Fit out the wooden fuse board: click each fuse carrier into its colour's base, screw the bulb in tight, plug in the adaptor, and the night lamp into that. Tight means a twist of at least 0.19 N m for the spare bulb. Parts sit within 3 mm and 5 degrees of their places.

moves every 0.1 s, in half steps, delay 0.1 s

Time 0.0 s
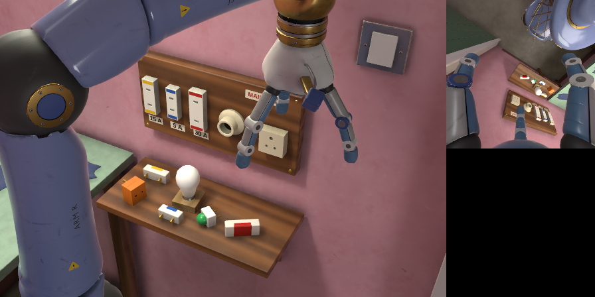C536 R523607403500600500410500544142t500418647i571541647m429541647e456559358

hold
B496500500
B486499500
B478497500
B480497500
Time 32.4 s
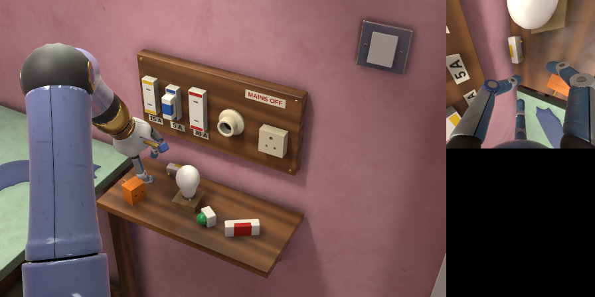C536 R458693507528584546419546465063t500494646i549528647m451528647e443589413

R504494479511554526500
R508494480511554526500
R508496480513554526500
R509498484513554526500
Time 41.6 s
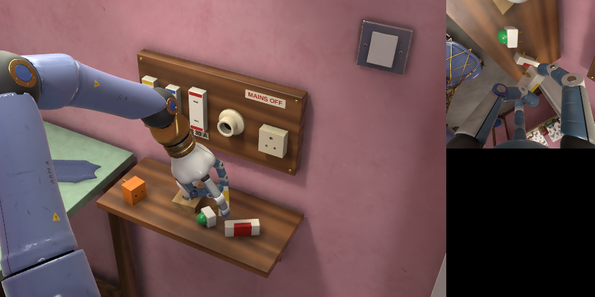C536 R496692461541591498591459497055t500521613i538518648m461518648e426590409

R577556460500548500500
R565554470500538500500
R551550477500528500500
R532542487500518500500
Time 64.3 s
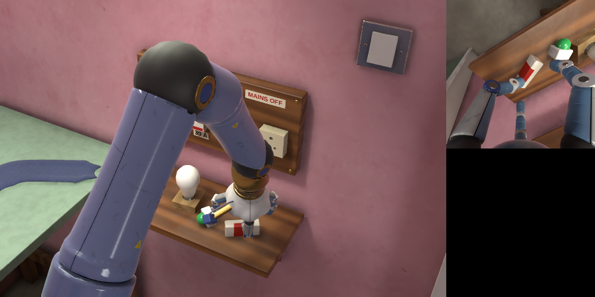C536 R511703457499595531494469595067t500499643i553531646m447530647e484580394

R496532501
R496538501500500498500
R498534502
R499528504
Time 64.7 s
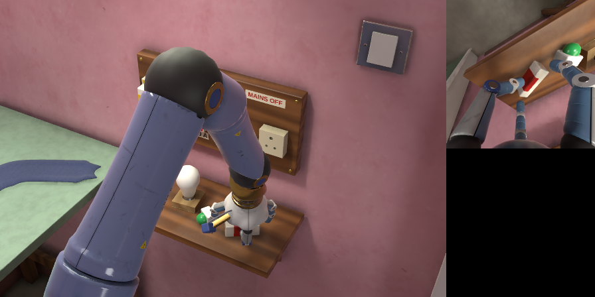C536 R510709457500595531494469595067t500499643i553531646m447530647e486583397

R500518502
R500510502
R500506500
hold
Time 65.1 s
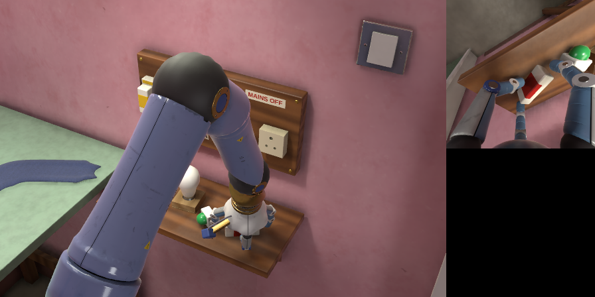C536 R510713458500595531494469595067t500499643i553531646m447530647e488586399

hold
R500498500
Ri490495500m509495500
Ri484491500m517490500
Ri484491500m516491500
Ri487492500m514492500
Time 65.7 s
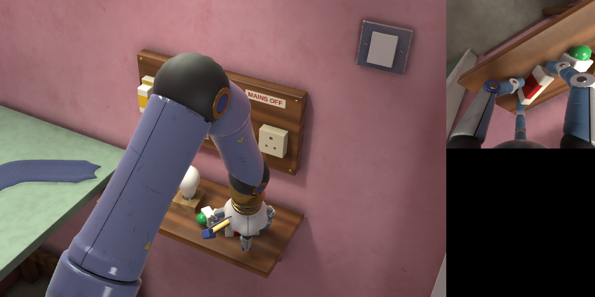C536 R510714458500595531494469595055t500499643i546527646m454526647e489586399

Ri485493500m516493499
Ri485494499m516494498
Rm516495498
hold
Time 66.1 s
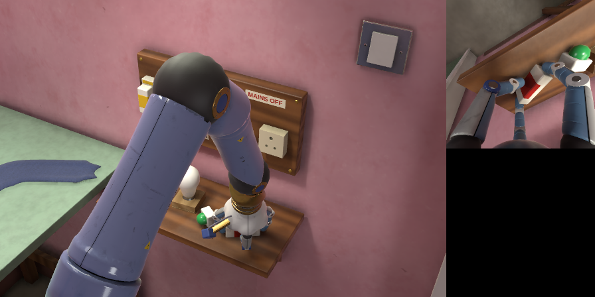C536 R510713458500595531494469595050t500499643i544523647m457522647e489586399

Rm515497498
R500502498498500500500
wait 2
R499496496
R496486493
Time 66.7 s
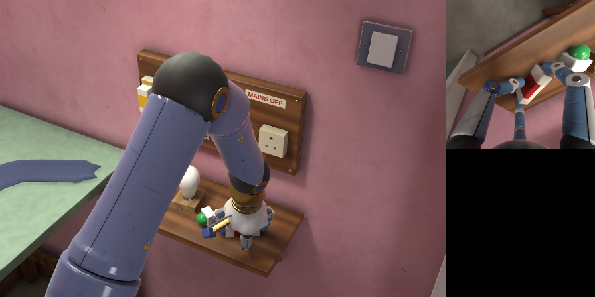C536 R510713458500595530494470595050t500499643i544523647m457522647e488586399

R494474489
R493466487
R493466487
R494470489
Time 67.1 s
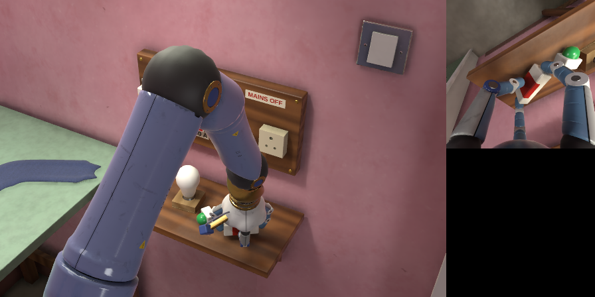C536 R509708456500595530494470595049t500499643i544521647m457521647e486582396

R497478495
R497488496
hold
R500498498
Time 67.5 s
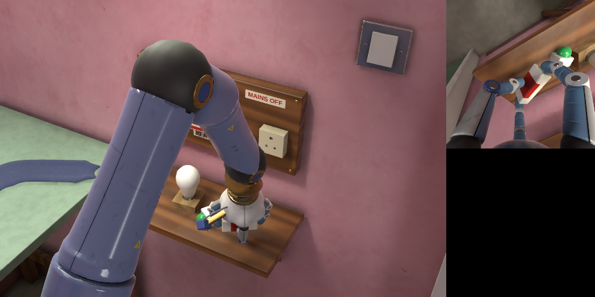C536 R508704454500595530494470595049t500499643i544521647m457521647e483579394

hold
hold
R495482497501502504500
R487464495502504510500
R477448497507508523500e499478464
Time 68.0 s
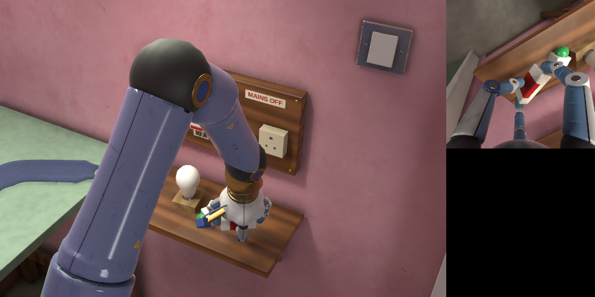C536 R508702454498595530496470595049t500499643i544521647m457521647e483578393

R470440502510512537500
R466438513512514549500
R462440522516516556500
R457442531516518560500
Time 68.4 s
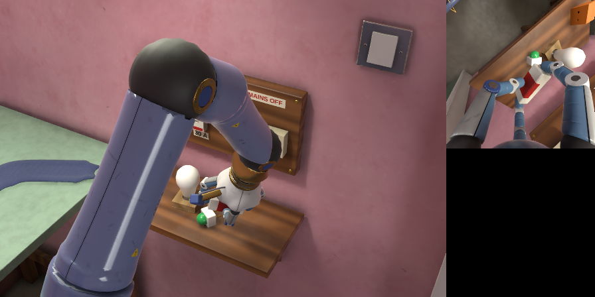C536 R500690455476589538513464592049t500499643i544520647m457521647e484574385

R456444535516518560500
R453450540516518560500
R454452542517518562500
R455454548517518562500
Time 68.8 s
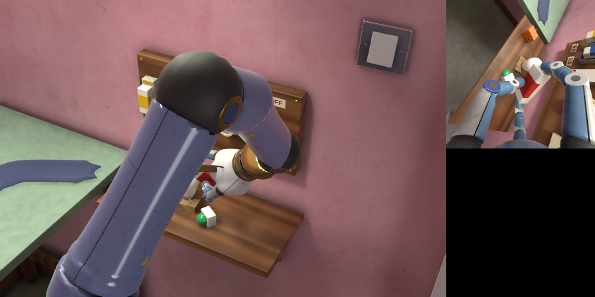C536 R489678464449568552540466585049t500499643i544520647m457521647e492577382

R457458552516518560500
R462462555516518560500
R468466555518518560500
R474472554518518558500
